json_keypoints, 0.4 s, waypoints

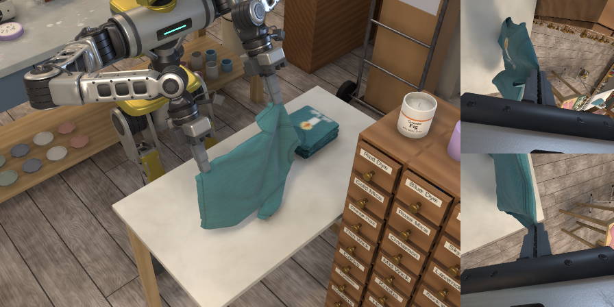R 539 -213 305, 44 1 -90, 90 3 44, 2. L 526 15 379, 48 2 -87, 87 3 48, 3. Base. Camera 1237 -656 1139, -58 43 -70, 62 79 -2
{"right": {"points": [486.5, -214.2, 412.8, 529.1, -213.1, 300.1, 549.2, -212.5, 309.9]}, "left": {"points": [468.3, 12.7, 483.6, 536.6, 15.0, 384.2, 516.2, 14.3, 373.0]}, "base": [0.0, 0.0, 0.000]}

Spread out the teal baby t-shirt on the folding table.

{"right": {"points": [457.4, -213.1, 378.3, 500.9, -211.7, 266.1, 518.9, -211.2, 274.8]}, "left": {"points": [436.6, 13.3, 449.5, 503.4, 15.5, 349.3, 485.7, 14.9, 339.6]}}
